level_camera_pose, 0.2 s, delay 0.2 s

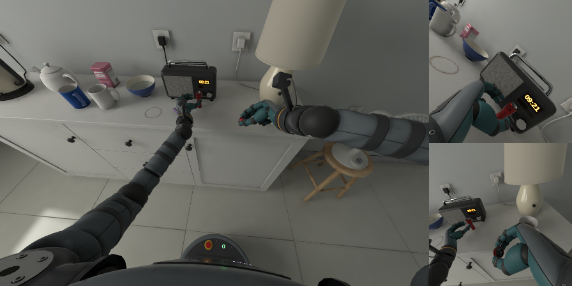R 97 324 345, -68 69 24, 39 6 92, 18, tips 15 29 124, 23 62 125, 6 63 125, -10 43 56, -22 42 51. L -91 404 566, 55 16 82, 83 0 -56, 40, tips 15 -20 124, 23 -75 125, 6 -75 125, -10 -40 66, -21 -39 59. Camera 467, 0 79 61, 100 0 0
R524581336432569524539506592018t500500500i500500500m500500500r500500500l500500500 L477601392555516582583500444040t500500500i500500500m500500500r500500500l500500500

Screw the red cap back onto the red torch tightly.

R524581336432569524539506592003t501512497i499495498m500493497 L478602393555516582583500444028t501490499i500505500m500507499l500500499
